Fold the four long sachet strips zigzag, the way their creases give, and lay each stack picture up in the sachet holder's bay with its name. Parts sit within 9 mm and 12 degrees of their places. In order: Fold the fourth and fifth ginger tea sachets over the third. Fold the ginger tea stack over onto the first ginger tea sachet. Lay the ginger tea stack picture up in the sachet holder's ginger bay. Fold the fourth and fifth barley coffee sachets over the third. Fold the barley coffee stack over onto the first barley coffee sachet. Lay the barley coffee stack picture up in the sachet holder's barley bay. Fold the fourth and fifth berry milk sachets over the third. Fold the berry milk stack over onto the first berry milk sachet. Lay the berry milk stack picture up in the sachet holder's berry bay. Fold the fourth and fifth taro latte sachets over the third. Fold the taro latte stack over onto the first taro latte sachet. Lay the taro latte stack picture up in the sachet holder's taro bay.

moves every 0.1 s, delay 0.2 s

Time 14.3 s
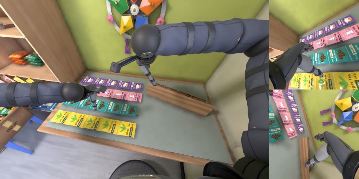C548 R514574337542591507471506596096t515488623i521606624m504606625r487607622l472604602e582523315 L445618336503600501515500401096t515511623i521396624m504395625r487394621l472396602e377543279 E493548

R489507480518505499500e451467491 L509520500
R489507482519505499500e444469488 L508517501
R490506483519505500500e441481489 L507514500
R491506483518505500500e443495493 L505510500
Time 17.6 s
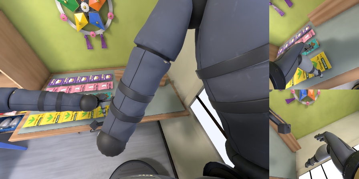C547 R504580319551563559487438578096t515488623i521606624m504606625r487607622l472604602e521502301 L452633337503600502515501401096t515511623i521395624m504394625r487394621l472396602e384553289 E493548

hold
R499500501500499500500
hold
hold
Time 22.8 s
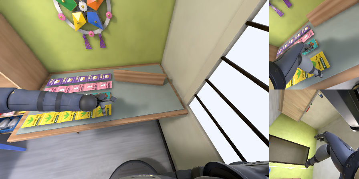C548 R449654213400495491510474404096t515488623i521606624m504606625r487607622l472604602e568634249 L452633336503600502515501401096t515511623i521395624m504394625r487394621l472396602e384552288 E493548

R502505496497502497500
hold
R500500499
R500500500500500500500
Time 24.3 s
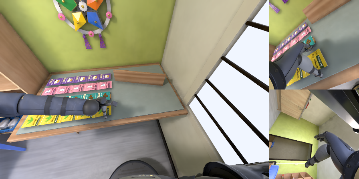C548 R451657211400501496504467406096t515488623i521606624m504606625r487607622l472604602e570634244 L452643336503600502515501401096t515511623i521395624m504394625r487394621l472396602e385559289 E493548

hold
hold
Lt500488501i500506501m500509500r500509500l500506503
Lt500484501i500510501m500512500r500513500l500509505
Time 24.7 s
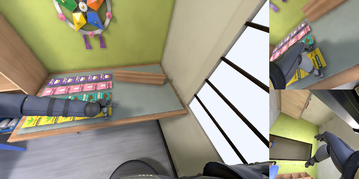C548 R451658211400500496504467406096t515488623i521606624m504606625r487607622l472604602e570634244 L452645336503600502515501401096t515511623i521395624m504394625r487394621l472396602e386560289 E493548

Li500512500m500513500r500513500l500507503
Lt500495500i500506500m500506500r500506500l500502501
Lt499500500i500498500m500506500r500500501l500501501
Lt500493501i500502501m500501501r500501500l500505502
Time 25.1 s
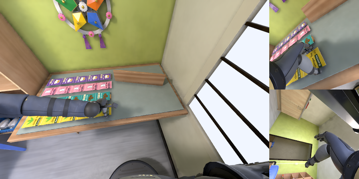C548 R451658211400501496504467406096t515488623i521606624m504606625r487607622l472604602e570634244 L452645336503600502515501401080t515499624i521404625m504404625r487405621l472404606e386560289 E493548

Lt500487501i500506501m500502501
Lt501481500i500510500m500504500r500502500
Lt501481500m500505500r500503501
L500495500t501482500i500509501r500504501
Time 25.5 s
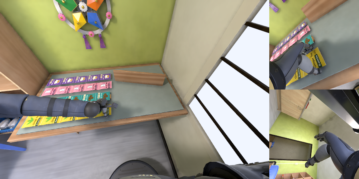C548 R451658211400500496504467406096t515488623i521606624m504606625r487607622l472604602e570634244 L452645336503600502515501401078t515498624i521405626m504405625r487405621l473412609e386560289 E493548

L499486500t500483500
L498477501i500510501r500503500
L496472500
Re500501500 L492469499e490479490
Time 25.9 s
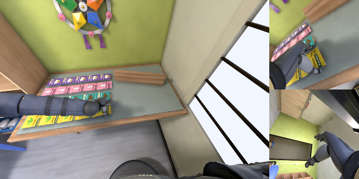C548 R451657210400501496504467406096t515488623i521606624m504606625r487607622l472604602e570634244 L452641336503600502515501401077t516497624i521405625m504406625r487405622l473413610e385558288 E493548

L486467498e487476485
L479465497
L471465495
L463470494
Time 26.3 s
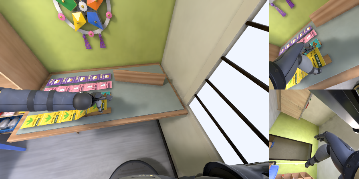C548 R451657210400500496504467406096t515488623i521606624m504606625r487607622l472604602e570633244 L447627336503600502515501401077t516497624i521406625m504406625r487405621l473413610e380549284 E493548

L456477493
L452487492e476497450
L450499491
L452511493
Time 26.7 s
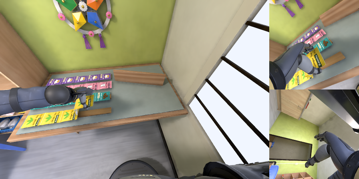C548 R451657211400501496504467406096t515488623i521606624m504606625r487607622l472604602e570634244 L430615333504600502516501401077t516497624i521406625m504406625r487405621l473413610e369544266 E493548

L457522493
L464528494
L471530496
L479530497
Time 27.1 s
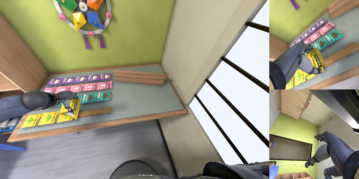C548 R451657211400501496504467406096t515488623i521606624m504606625r487607622l472604602e570634244 L410622330504600502515501401077t516497624i521406625m504406625r487405621l473412610e362548247 E493548

L486529497
L491526498
L494524499
L497517500
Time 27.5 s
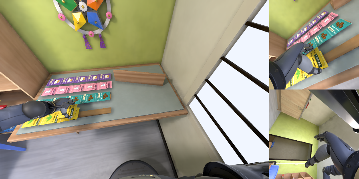C548 R451657211400501496504467406096t515488623i521606624m504606625r487607622l472604602e570634244 L402635328504600501515501401077t516497624i521406625m504406625r487405621l473412610e361552243 E493548

L499507500
L500501500
hold
hold
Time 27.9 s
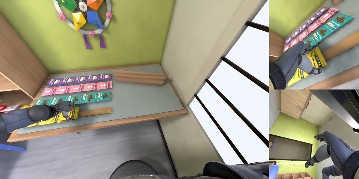C548 R451657211400501496504467406096t515488623i521606624m504606625r487607622l472604602e570634244 L400641328504600501515501401077t516497624i521406625m504406625r487405621l473412610e362554245 E493548

Lt499492500i500505501m500502500r500502500l500499500
L500499500t500499500i499500500m500501500r500500501l500500501
L500498500t500501500i500498500m500498500r500498500l500499500
Lt500502500i500497500m500497500r500497500l500497499
L499501501t500503500i500496500m500496500r500496500l500495498
L499505502500499500500t500509500i500494500m500493500r500493500l500490496
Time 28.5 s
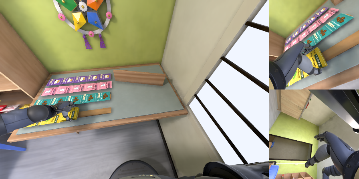C548 R451657211400501496504467406096t515488623i521606624m504606625r487607622l472604602e570634244 L400640328503600501515501401081t516500624i521404625m504404625r487404622l473412610e362554245 E493548

L499509502t500511499m500491500r500492500l499488494
L499511502500499500500t500508499i500496499m500494500l499490495
L500509501
L500505500
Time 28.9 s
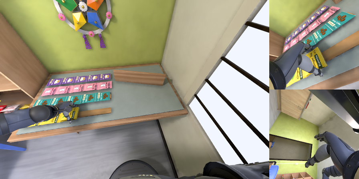C548 R451657211400501496504467406096t515488623i521606624m504606625r487607622l472604602e570634244 L400643329503600501516501401096t515510624i521397625m504396625r487395622l473401605e362555246 E493548

hold
L500501500
L500501500l499496498
hold
Lt500497501i500500501m500504500r500504500l500505503
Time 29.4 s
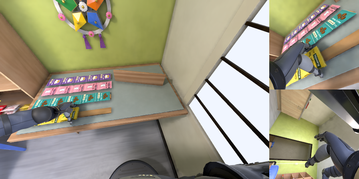C548 R451657211400501496504467406096t515488623i521606624m504606625r487607622l472604602e570634244 L400645329503600502517501401096t515512623i521395624m504395625r487394622l473400605e362555247 E493548

Lt500489501i500508501m500512500r500512500l500509504
Lt500494501m500512500r500512500
Lt500504499i500511501m500513501r500511500l500505502
Lt499497500i500502500m500501500r500504500l500501501
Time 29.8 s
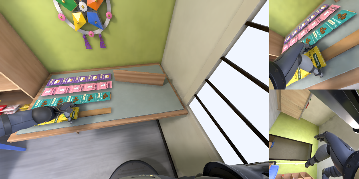C548 R451657211400501496504467406096t515488623i521606624m504606625r487607622l472604602e570634244 L400645329503600502517501401095t516508624i521397625m504398625r487399622l472403606e362555247 E493548

L500501499500499500500t500488501i500503501m500501500
Lt500480502i500505501m500501500r500502500
L500501500t500484501i500506501r500502500
Lt500486501i500507501m500504501
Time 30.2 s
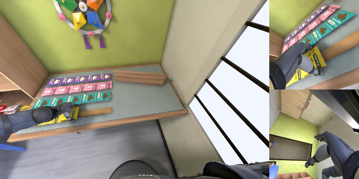C548 R451657211400501496504467406096t515488623i521606624m504606625r487607622l472604602e570634244 L400645329503600502517502402083t515503625i521406626m504405625r487407622l472406608e362556247 E493548

Li500507500m500504500
Lr501503500
hold
Ll501502501
L500499500
L500491500
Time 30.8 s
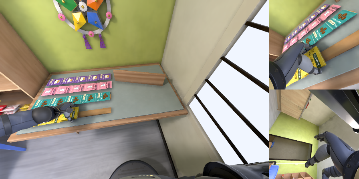C548 R451657211400501496504467406096t515488623i521606624m504606625r487607622l472604602e570634244 L400645329503600502518502402078t516500625i521407625m504407625r487407621l472406607e362556247 E493548

L499482500e498499489
L497474500
L494470498t498486501m500502500r500503500
L489466498
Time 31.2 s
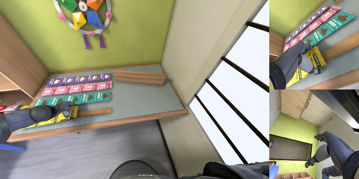C548 R451657210400501496504467406096t515488623i521606624m504606625r487607622l472604602e570633244 L400641329503600502518501402078t516500625i521407625m504407625r488407621l472407608e362555245 E493548

R500500500 L484466497
L475465497
L467467495
L460473493
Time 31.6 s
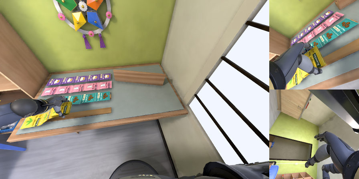C548 R451657211400501496504467406096t515488623i521606624m504606625r487607622l472604602e570633244 L395627328503600502518502402077t516500625i521407625m504407625r487407621l472407608e360553236 E493548

L454481492
L450493491
L450505492
L455517492
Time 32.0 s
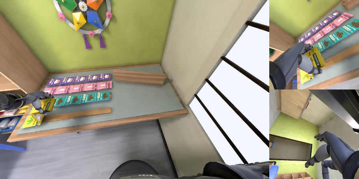C548 R451657211400501496504467406096t515488623i521606624m504606625r487607622l472604602e570634244 L378615325503600502518501402078t516500625i521407625m504407625r487407621l472407608e360554223 E493548

L460524493
L468529494
L475531496
L483530497
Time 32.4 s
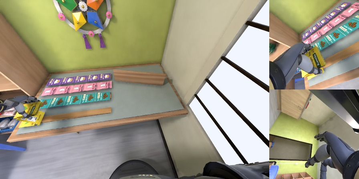C548 R451657211400501496504467406096t515488623i521606624m504606625r487607622l472604602e570634244 L360620322504600502518501402078t516500625i521407625m504407625r487407621l472407608e361554219 E493548

L488527498t497487500i500507501r500504500
L493525498
L496521499
L498512499
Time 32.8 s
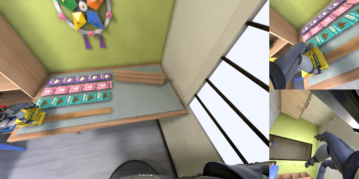C548 R451657211400501496504467406096t515488623i521606624m504606625r487607622l472604602e570633244 L349635320504600502517501402078t516500625i521407625m504407625r487407621l472407608e361554223 E493548

hold
Lt499486501l499501501
hold
Lt500490501i500504501m500501500r500503500
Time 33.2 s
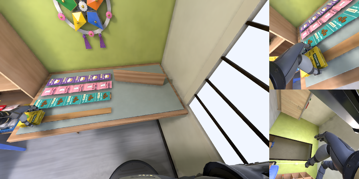C548 R451657210400501496504467406096t515488623i521606624m504606625r487607622l472604602e570633244 L348640320503600502518501402078t514500624i521408626m504407625r487407621l472407608e360555226 E493548

Lt500497500i500502500r500501500l501501500
Lt500501500i500499500m500499500r500499500l501500500
L500499500t500502500i500498500m500498500r500498500
Lt500503500i500497500m500496500r500496500l500499500
L501500500501500502500t500503500i500496500m500495500r500495500l500496498
